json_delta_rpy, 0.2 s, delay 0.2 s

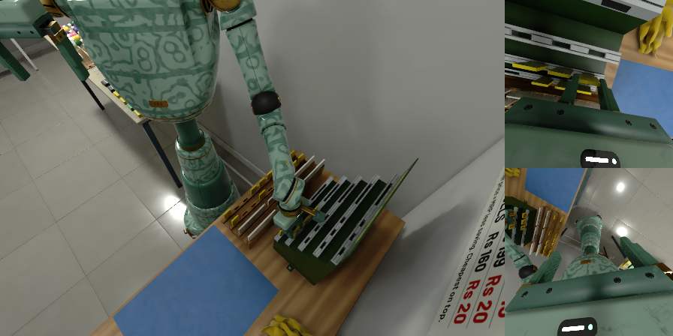R 342 -65 714, 0 0 -100, 0 -100 0, 110. L 459 441 228, 16 18 -97, 74 -67 0, 35. Base. Camera 728 337 959, -57 -4 -82, -3 100 -3

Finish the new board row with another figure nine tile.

{"left": {"position": {"x": -0.2, "y": 0.2, "z": -4.6}, "grip": 0.00}}
